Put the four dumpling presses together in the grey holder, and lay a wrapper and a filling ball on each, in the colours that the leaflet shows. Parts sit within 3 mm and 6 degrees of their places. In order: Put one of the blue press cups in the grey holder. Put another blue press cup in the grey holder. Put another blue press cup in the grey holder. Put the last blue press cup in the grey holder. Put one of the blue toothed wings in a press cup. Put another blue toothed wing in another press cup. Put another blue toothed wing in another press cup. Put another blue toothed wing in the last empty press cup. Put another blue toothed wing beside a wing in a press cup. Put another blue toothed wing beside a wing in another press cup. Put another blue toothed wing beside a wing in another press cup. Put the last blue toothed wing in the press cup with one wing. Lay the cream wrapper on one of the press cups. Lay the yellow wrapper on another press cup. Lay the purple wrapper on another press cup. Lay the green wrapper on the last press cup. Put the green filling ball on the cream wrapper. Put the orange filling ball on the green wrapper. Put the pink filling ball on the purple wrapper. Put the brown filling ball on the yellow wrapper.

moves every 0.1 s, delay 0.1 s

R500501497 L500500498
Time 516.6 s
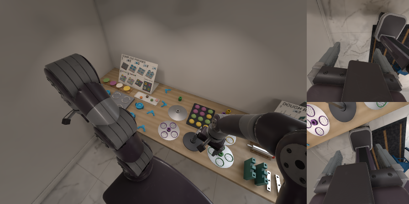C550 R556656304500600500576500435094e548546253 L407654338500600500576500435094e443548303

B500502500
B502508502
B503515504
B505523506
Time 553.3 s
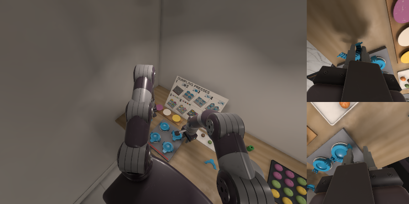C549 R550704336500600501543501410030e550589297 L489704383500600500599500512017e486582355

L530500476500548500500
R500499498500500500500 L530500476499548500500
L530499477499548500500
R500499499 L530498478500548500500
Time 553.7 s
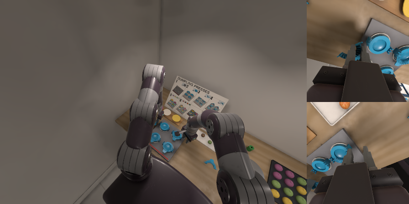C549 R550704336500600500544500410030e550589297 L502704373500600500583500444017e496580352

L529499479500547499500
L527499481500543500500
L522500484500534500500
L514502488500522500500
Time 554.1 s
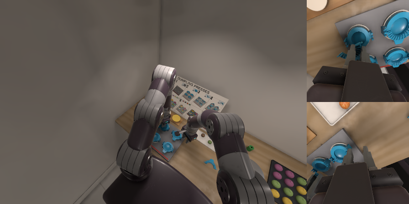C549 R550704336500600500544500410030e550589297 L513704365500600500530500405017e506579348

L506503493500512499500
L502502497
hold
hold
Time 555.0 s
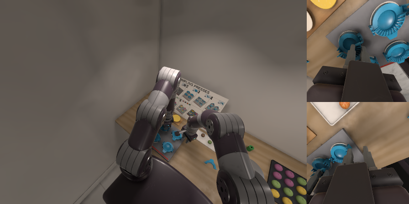C549 R550704336500600500544500410030e550589297 L517707362500600500509500400017e510581347

L500505497497500497500
Re500501499 L501505498497500497500e496506507
L501504499498500497500e497507506
R500499499 L501503499499500498500e498505505
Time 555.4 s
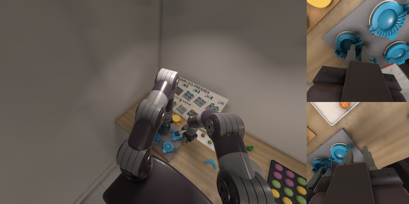C549 R550704336500600500544500410030e550589297 L517710361504600496509496400017e509584349

L500502499
L498500500
L497501499502500502500
L498502499503500504500
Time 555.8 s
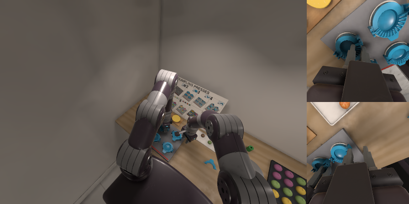C549 R550705336500600500544500410030e550590297 L517712361505600495508495400017e508586351

L500503498504500505514
L501502498503500503509
L501500498
R504499496500501500500 L500492498
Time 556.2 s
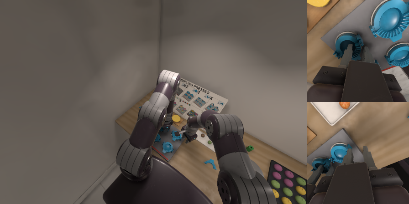C549 R550705336500600500544500410030e550590296 L516713361501600500508500400026e511587350

R509499492500502500500 L500484498500499501500
R522498484500504500500 L502480498500497501500
R536498475500506500500 L505480498500495501504
R547499468500508500500 L509486499500491500500
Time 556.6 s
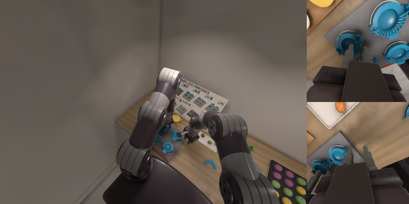C549 R555705333500600500541500409030e553588295 L517708361500600500510500401026e511582348

R552499465500509500500e538489492 L512494500500486500500e502497496
R555500464500510500500 L516499500500480500500
R556501463499510499500 L519499500500476500500
R556500463499510499500 L521499501500474500500
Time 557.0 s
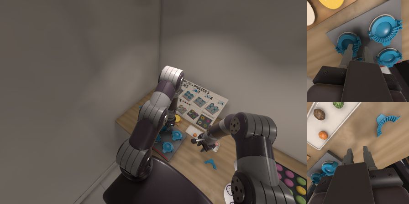C549 R575704320499600501530501404030e568583292 L522704361500600500530500405030e513579345

R556500462499510499500 L522499500500474500500
R557500464500510499500 L522500500500473500500
R557500463500510499500 L522499500500473500500
R557500463499510500500 L522499500500473499500
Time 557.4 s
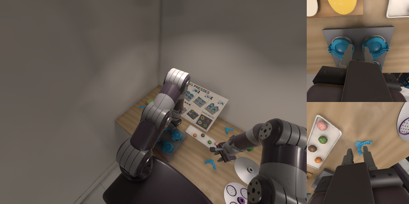C549 R599704305500600501515501401030e586582283 L530704362499600500564500423030e518581343

R556500463499510500500 L522498500501473499500
R557501463499510499500 L522498500501474500500
R557500462499510499500 L520498501500476500500
R557499461500509499500 L516498501500480499500
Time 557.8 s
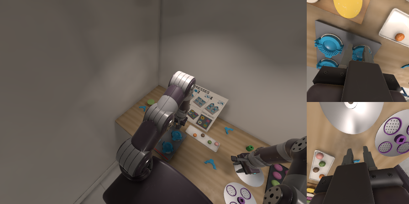C549 R622705290499600501501501400030e602583271 L540704362499600500588501453030e523582340

R556498461500509499500 L512497500500485499500
R556498461499510499500 L507495499500490499500
R556498463499510499500 L503493499500494500500
R555498464499510499500 L500494500
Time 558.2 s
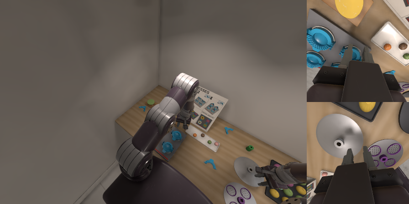C549 R646705274499600501487501401030e614588257 L545703362500600500597500475030e525583339

R554499465499510499500
R551498467499509498500 L499499500
R546496470500508498500
R534493477500506499500
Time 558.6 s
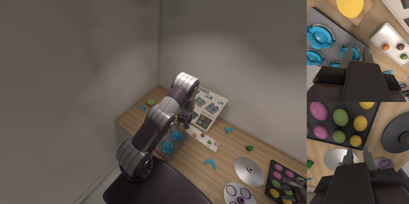C549 R668704260499600500474500404030e622597245 L546702363499600500597501477030e524582339

R521492485500504499500
R509493493499502499500
hold
hold
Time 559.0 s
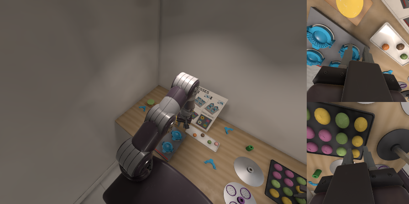C549 R678702253499600501467500406030e625602240 L546702363499600500597501477030e524582339

hold
hold
hold
hold
R497498501 L498499500
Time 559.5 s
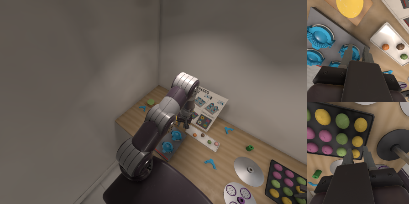C549 R678702253500600500467500406030e625602240 L546702363499600500597501477030e524582339

hold
L498499500
hold
hold
B501499500
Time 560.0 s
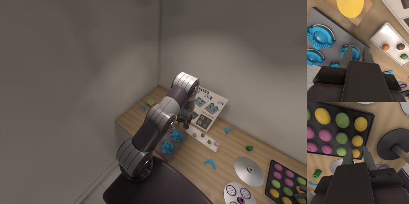C549 R678702253500600500467500406030e625601241 L545701363499600500597501477030e524582339

B504494500
B509485500
B515476500
B521468500
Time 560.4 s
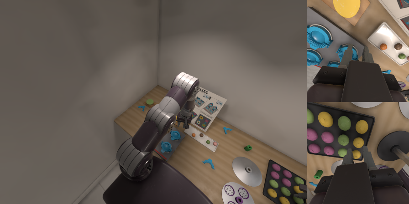C549 R679701253500600500467500406030e625601240 L547701362500600500597500477030e525582338

B526461500
B530454500
B534447501
L501496490501500500500 B536443500
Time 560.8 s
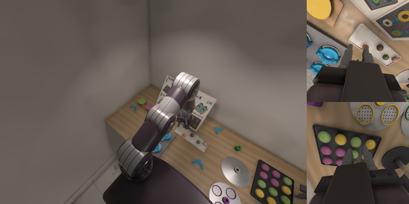C550 R679701249500600499467499405030e623601233 L546703358500600499597500477030e523582331

B537441499
B537441498
B538442499
B537444500
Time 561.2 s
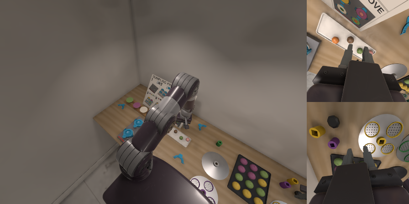C549 R677702255500600501467501406030e620601244 L545701364500600501597501477030e520582342

B535447500
B532451499
B529456499
B524463500
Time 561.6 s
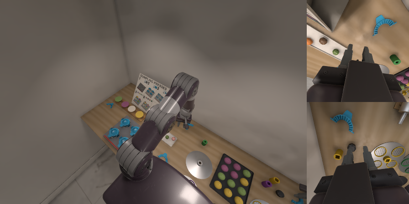C549 R677702253500600500467500405030e621601241 L545702363500600500597500477030e520582339

L497500501 B519470500
B514479500
B508488500
hold
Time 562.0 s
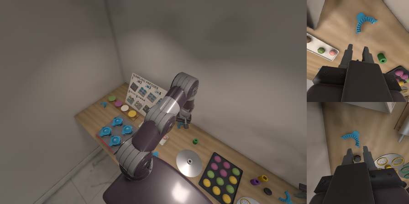C549 R677702253500600500467500406030e622601241 L544702363500600500597500477030e522582339

hold
hold
hold
hold
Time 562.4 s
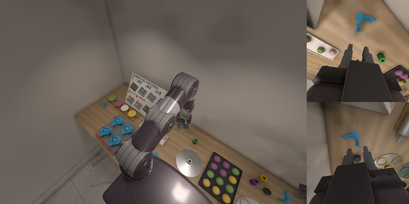C549 R678701253500600500467500406030e625601241 L545701363500600500597500477030e525582339

hold
hold
hold
R498499501 L499501504
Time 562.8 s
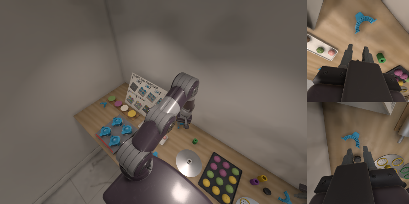C549 R678702253500600500467500406030e624601241 L545702363500600500597500477030e524582339

R499501503 L501504510
R500510506 L501513520
R501518508500499500500 L500520526500499500500
R500521508 L499522523
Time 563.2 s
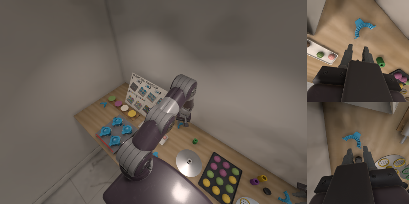C549 R678705255500600500467500405030e625604242 L546705369500600500597500477030e524586341

R499518505 L498518515
R499511502 L498510507
hold
hold
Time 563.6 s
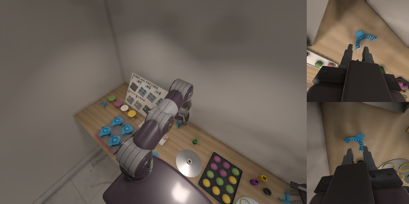C549 R679712257500600500468500405030e625612243 L546712374499600500597500478030e523595345

hold
R495502497 L500510499
R491507495 L501520499500501499500
R492515495 L500521498
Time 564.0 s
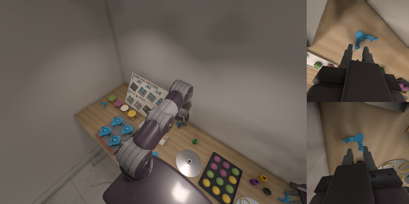C549 R678713256500600500468500405030e625611243 L546715374500600500597500478030e524596345

R495520496 L499516499500501500500
R497519498 L499511499
R499514499 L499507499
R499508500 L499504500
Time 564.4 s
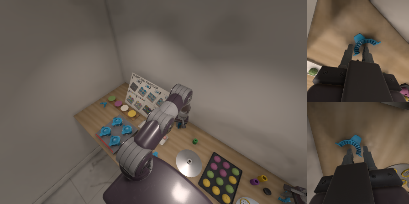C549 R676720255499600500468500405030e626616242 L546721373499600499597500476030e525603346

R498504499500500499478 L499503500501500499478
hold
hold
hold
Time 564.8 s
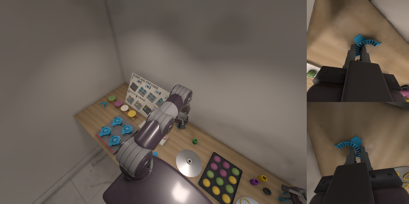C549 R676723255500600500468500405017e626619242 L546722373500600500597500476017e525604347

R499497500 L499498500
R499489500 L498489500
R499479500 L498478500
R498467499 L495467499500501500500
R498461499 L490462496499503500500
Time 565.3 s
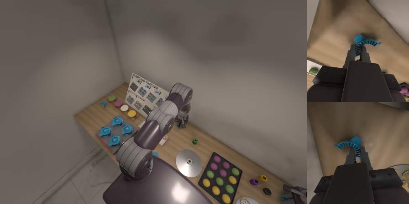C549 R676719255501600500468500405017e625614242 L546718373500600501597500476017e524600346

R499465500 L477467491499508500500
R499474501 L462477487500513501500
R499486501 L449487484500518501500
L441494484499520501500
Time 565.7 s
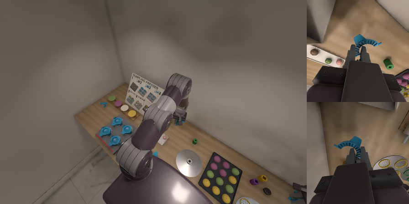C549 R677705255501600500468500405017e624603242 L538705370501600501594500466017e519585345

L436499486499521501500
R499498500 L435501490500522501500
L434501495500522501500
L433500499500521501500
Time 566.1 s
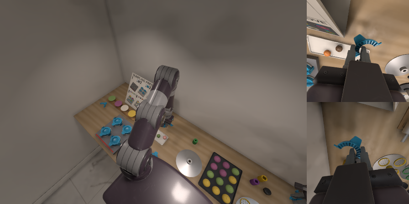C549 R677704255500600500468500405017e624602242 L513704365501600500579500439017e505579349

L434500502499521501500
L435500505499522500500
L435499507500522500500
L433499507500522500500
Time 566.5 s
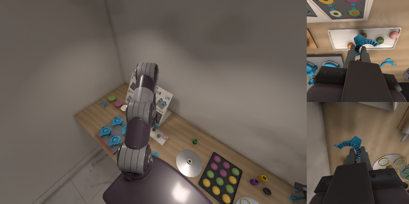C549 R677704255500600500468500405017e625602242 L486704365500600500557500418017e484578354

L433499507500522500500
L433499507500521500500
L438500503500519500500
L446500500500517501500
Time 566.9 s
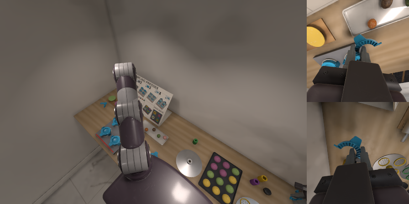C549 R677704255500600500468500405017e625602242 L459704368501600500529500404017e462579353

L463503499500513501500
L478505499500507501500
L490504500500503501500
hold
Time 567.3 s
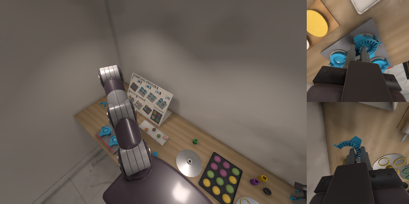C549 R677704255500600500468500405017e625602242 L443706369501600499511499401017e450581351

hold
hold
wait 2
L500499499
R500500498
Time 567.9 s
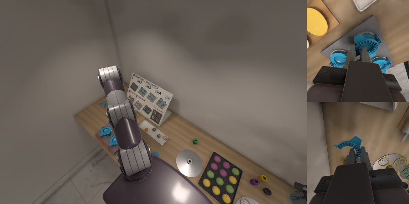C549 R677704255500600500468500405017e625602242 L442706369500600500510500401017e449582351

hold
hold
L500500499
hold
L501501499501501500500
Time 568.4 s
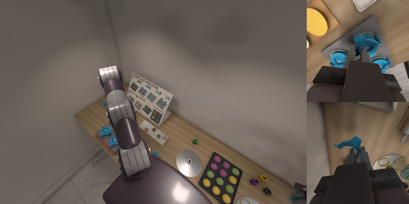C549 R677704255500600500468500405017e625603242 L443706369500600500510500401017e450582351

L502505499
L502507499500501499500
R499499500 L501506500498501498500
L500505501498501497500
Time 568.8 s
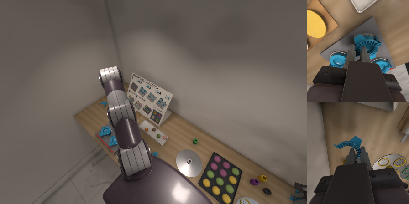C549 R677704255500600500468500405017e625603242 L443708368500600500509500400017e450583352

L500506500498501497500
L500506499498500497500
L500504498498500497500
L500503498
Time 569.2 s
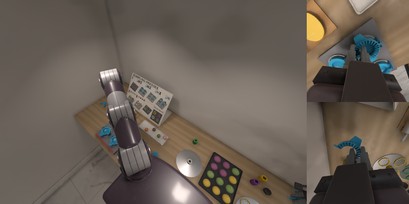C549 R677704255500600500468500405017e625602242 L444711369504600496508496400017e448586353

L498502500
L498501501501500502500
L498501500504500505500
L500501500505500505515
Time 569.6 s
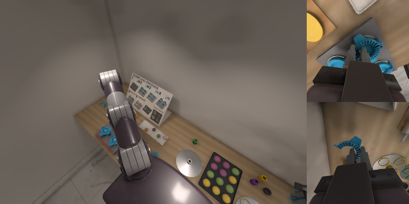C549 R677704255500600500468500405017e625602242 L443712369505600496508495400017e448588353

L500501499503500503509
hold
hold
R497499500500499500500 L500495499
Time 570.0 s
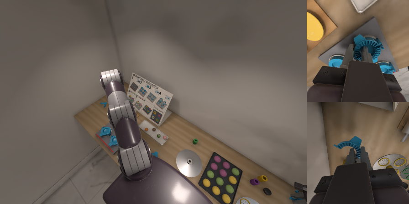C549 R677704255500600500468500405017e625602242 L443712369500600500508500400026e449587353

R492499501500497500500 L501487499
R481499505500493500500 L503482500500498500500
R467499511500487501500 L507481501500495500500
R454499517500481501500 L513486502500491499504
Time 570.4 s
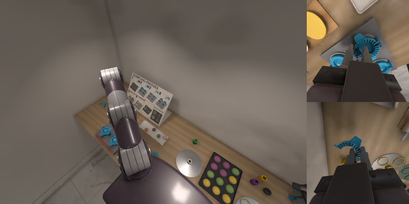C549 R673704256501600500473500404017e624599243 L444708369500600500509500400026e450583352

R445498520500478501500 L520493503500487499500
R441498522500476501500 L528498503499481500500
R440499523500475501500 L535499504500477500500
R439500523500475501500 L540499504500474500500
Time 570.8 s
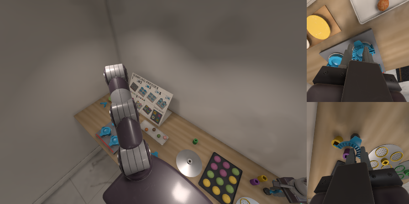C549 R652704265501600500503500400017e617588250 L452704370500600500528500404030e457580352

R438499522500475501500 L542499505500472499500
R438499521500475501500 L542499505500472499500
R437500522501475501500 L541499505500472499500
R436501523501475501500 L542499506500472499500
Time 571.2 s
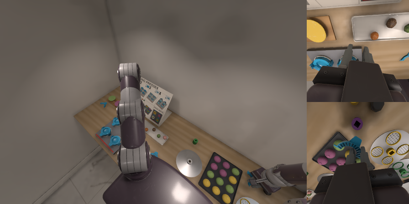C549 R627704274501600499538499408017e606581261 L469704372500600500562500422030e471579355

R437500522500476501500 L543499507500472499500
R438500522500475501500 L543499507500472500500
R439500522500475501500 L543499505500472500500
R439500522500475501500e458498531 L541498505501473499500e519502498
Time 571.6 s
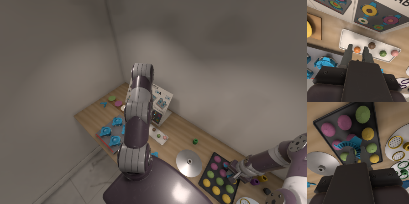C549 R601704284501600500568499427017e592578273 L487704375499600499588500453030e485580355

R439500521500475501500e454499530 L539498505501474499500
R438500521500475500500e450500524 L534497505500477499500
R439500521500475500500e448502519 L527497504500482499500
R440500521500475500500e448502515 L519495502501487499500
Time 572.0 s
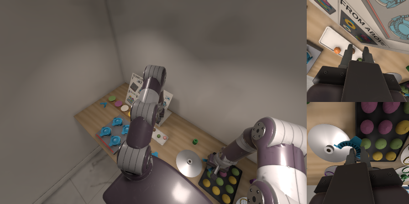C549 R576704294500600500590500456017e572578284 L503704377499600500599500488030e496582353

R441501521500475500500e449502512 L512492501500493500500
R443501519500477500500e452503508 L506492500500497500500
R447499518501479501500e457502504
R458496514501483501500e468499501
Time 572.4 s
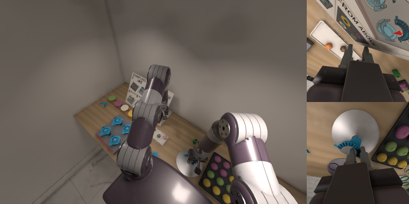C549 R552704303501600499599499489017e551578289 L509701378500600500600500501030e500580351

R474493508500489501500e481496499
R487493504500495501500e491495498
R495496501e497498499
Re499500499
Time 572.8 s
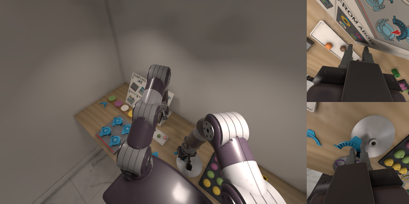C549 R540702307500600500600500507017e542577289 L509702378500600500600500501030e501580351

hold
hold
B499502500
B498507500
